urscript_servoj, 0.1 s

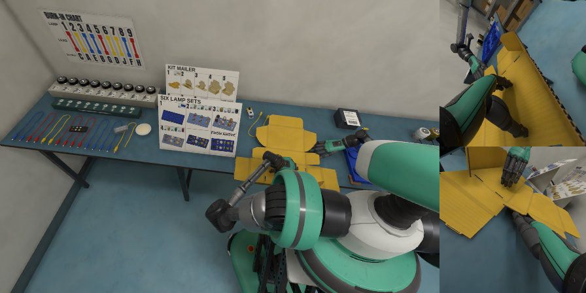R joints 48 26 -45 50 89 -77 -91, 525 -169 788, -1 7 -100, -7 99 7, 29, tips 55 104 75, 27 141 100, 4 154 102, -18 143 98, -40 123 85. L joints 4 34 -28 116 50 -61 -55, 376 80 815, 27 0 -96, -12 99 -3, 96, tips 15 13 122, 20 -102 125, 4 -106 126, -12 -107 122, -28 -105 102. Torso joints 314. Base. Camera -171 385 1746, 58 4 -82, 13 -99 5
servoj([0.8428, 0.4533, -0.7819, 0.8725, 1.5530, -1.3354, -1.5957]) # right
rq_move(179) # right
set_thumb([0.055, 0.104, 0.075]) # right
set_index([0.027, 0.141, 0.100]) # right
set_middle([0.004, 0.154, 0.102]) # right
set_ring([-0.018, 0.143, 0.098]) # right
set_little([-0.040, 0.123, 0.085]) # right
servoj([0.0665, 0.5955, -0.4965, 2.0269, 0.8737, -1.0618, -0.9564]) # left
rq_move(0) # left
set_thumb([0.015, 0.013, 0.122]) # left
set_index([0.020, -0.102, 0.125]) # left
set_middle([0.004, -0.106, 0.126]) # left
set_ring([-0.012, -0.107, 0.122]) # left
set_little([-0.028, -0.105, 0.102]) # left
set_torso([0.314])
set_base([0.000, 0.000, 0.0000])

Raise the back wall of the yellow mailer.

servoj([0.8445, 0.4527, -0.7816, 0.8734, 1.5542, -1.3368, -1.5966]) # right
rq_move(181) # right
set_thumb([0.055, 0.105, 0.074]) # right
set_index([0.027, 0.144, 0.095]) # right
set_middle([0.004, 0.153, 0.102]) # right
set_ring([-0.017, 0.145, 0.097]) # right
servoj([0.0614, 0.5945, -0.5008, 2.0092, 0.8770, -1.0516, -0.9691]) # left
rq_move(23) # left
set_thumb([0.020, 0.008, 0.123]) # left
set_index([0.023, -0.091, 0.128]) # left
set_middle([0.005, -0.106, 0.125]) # left
set_ring([-0.012, -0.106, 0.122]) # left
set_base([0.000, 0.000, -0.0001])
